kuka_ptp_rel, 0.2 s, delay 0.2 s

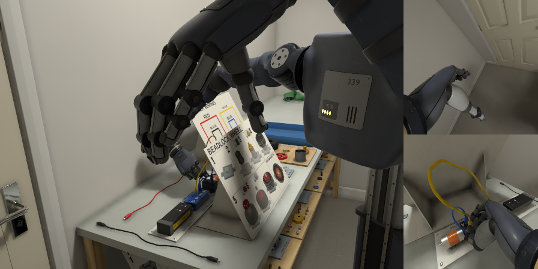R joints 33 80 -78 64 -46 92 79, 205 -518 68, -62 14 -77, 17 98 4, 1, tips 18 34 106, 20 57 108, 7 45 63, -10 43 56, -22 42 51. L joints 81 34 -33 96 53 -115 35, 575 236 502, 0 0 -100, -100 0 0, 96, tips 15 12 123, 21 -106 124, 4 -106 125, -13 -107 122, -28 -104 102. Torso joints 830. Camera 718 513 600, -42 -86 -31, -89 45 -4

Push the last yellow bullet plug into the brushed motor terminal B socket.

R: PTP_REL {A1 -0.19, A2 -0.77, A3 -0.08, A4 -1.00, A5 -0.06, A6 -0.06, A7 -0.41}
R: GRIP(0.0)
